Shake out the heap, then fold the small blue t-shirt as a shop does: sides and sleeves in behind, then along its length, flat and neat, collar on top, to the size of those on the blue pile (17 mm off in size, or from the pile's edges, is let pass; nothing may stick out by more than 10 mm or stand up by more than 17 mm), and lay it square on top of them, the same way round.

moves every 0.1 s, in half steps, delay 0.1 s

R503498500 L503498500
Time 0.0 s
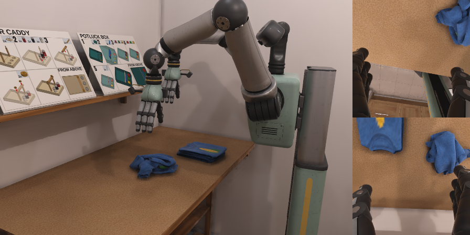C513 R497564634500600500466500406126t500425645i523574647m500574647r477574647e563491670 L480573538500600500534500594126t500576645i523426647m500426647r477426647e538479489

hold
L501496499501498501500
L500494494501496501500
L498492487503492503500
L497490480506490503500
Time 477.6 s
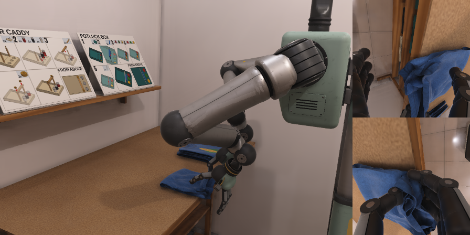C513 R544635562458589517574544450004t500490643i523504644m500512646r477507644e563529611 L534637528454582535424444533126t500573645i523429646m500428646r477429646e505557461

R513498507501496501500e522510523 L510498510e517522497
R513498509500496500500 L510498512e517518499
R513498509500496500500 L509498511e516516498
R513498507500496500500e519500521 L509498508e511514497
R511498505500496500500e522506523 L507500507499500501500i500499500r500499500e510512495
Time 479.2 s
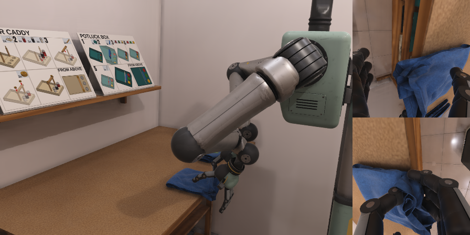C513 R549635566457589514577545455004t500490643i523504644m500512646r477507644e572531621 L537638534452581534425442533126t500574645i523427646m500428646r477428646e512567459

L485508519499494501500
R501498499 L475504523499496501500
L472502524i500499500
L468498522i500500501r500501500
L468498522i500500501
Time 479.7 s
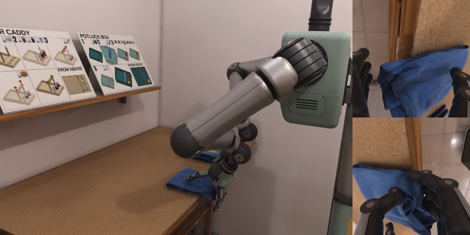C513 R548635566457589514577545455004t500490643i523504644m500512646r477507644e572531621 L530640539451581531425442531126t500574645i523427646m500427646r477426646e511565463

L474496516500500500500t500498501i500501501m500501501r500501501
L486496509t500494502i500504501m500503501r500503501
L496496502t500497500i500502499m500504500r500504500
L504494498t500496500i500503500m500504500r500504500
L510492495t500495499i500505499m500506499r500506499
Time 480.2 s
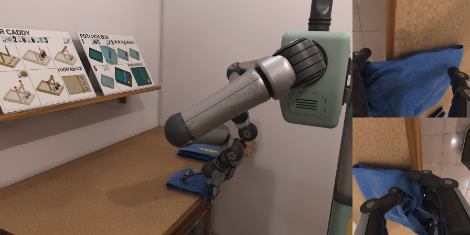C513 R548635566457589514577545455004t500490643i523504644m500512646r477507644e572531621 L525640542451581531425442531123t500571646i523430648m500430647r477430647e507559467

L514492494t500497500i500504500m500504500r500504500
L513490495t500495500i500506500m500506500r500506500
L514490497t500493500i500507500m500505500r500505500e522532479
L515490495501500501500t500491500i500509500m500507500r500507500e527534474
L515490495t500492500i500510500m500509500r500509500e528532476
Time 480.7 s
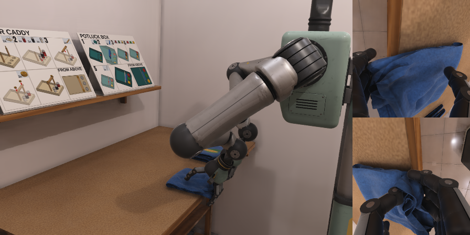C513 R548635566457589514577545455004t500490643i523504644m500512646r477507644e572531621 L528638541451581531424442531106t500563646i523439647m500439647r477439647e511565463

L514490494t500493499i500510499m500510500r500510500e526528478
L512490493t500494499i500510499m500511500r500511500e525522477
L511492494499500499500t500494500i500510500m500511500r500511500e523522478
L511492497t500494500i500505500m500505500r500505500e525522479
L513492495499500499500t500493500i500505500m500505500r500505500e523520481
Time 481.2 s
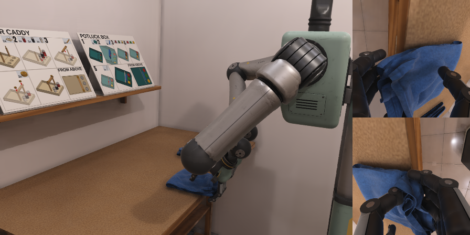C513 R548635566457589514577545455004t500490643i523504644m500512646r477507644e571531621 L531636540451582531424443531082t500553645i523454647m500454647r477454647e519574456

L513492495t500491500i500505500m500505500r500505500e522518482
L513494495500500497500t500491500i500508500m500508500r500508500e519514482
L510494495t500491500i500510500m500510500r500510500e518514484
L510494495499500499500t500491500i500511500m500511500r500511500e519514485
L510494495t500491500i500505500m500506500r500506500e521512487
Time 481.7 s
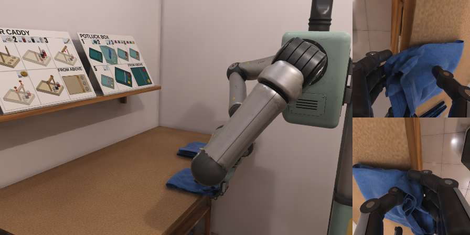C513 R548635566457589514577545455004t500490643i523504644m500512646r477507644e572531621 L534635539453583530423445532064t500543645i523462647m500462647r477462647e526579451

L510494495t500490500i500505500m500505500r500505500e514510491
L508496497501500499500t500490500i500505500m500505500r500505500e510506495
Lt500494500i500505500m500505500r500505500e504504498
Lt500498499i500501500m500501500r500501500
Lt500494498i500503499m500503499r500503499
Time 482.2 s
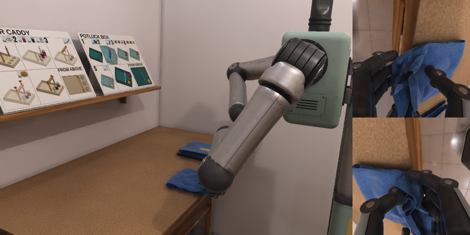C513 R548635566457589514577545455004t500490643i523504644m500512646r477507644e572531621 L535634538454583530422446532041t500531646i523472647m500472647r477472647e530582448

Lt500498500i500501500m500502500r500502500
Lt500497500i500501500m500502500r500502500
Lt500494499i500503500m500504500r500504500
L501500499t500501500i500501500m500501500r500501500
Lt500502500m500499500r500499500
hold
Lm500499500
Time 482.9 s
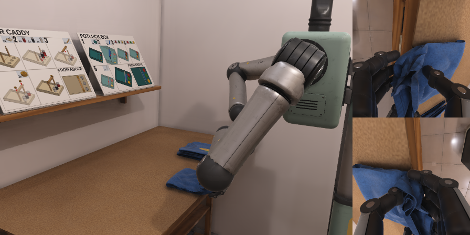C513 R548635566457589514577545455004t500490643i523504644m500512646r477507644e571531621 L535634538454583530422445532036t500528645i523474646m500474647r477474647e529582448

L501498499
hold
L501498499499500499500t500499500i500501500m500502500r500502500
L503498500497502497500m500501500r500501500
L503498500498502496500t500494499i500503500m500503499r500503499
L501498501498500496500t500498500m500503500r500503500
L501500501497500494500t500496500i500504500m500505500r500505500
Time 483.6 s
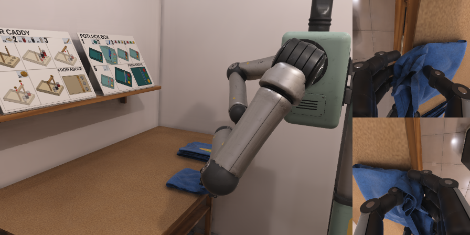C513 R548635566457589514577545455004t500490643i523504644m500512646r477507644e571531621 L536634538456585529421448533034t500527644i523475646m500475646r477475646e533584447

L501500501497500494500t500497500i500504500e538518492
L501498501497500494500t500496500i500504500m500505500r500504500e534514493
L500498500i500504500m500504500r500504500e525510496
L500500500499500499500t500497500i500504500m500505500r500505500e514508500
Lt500497500i500504500m500504500e507504501
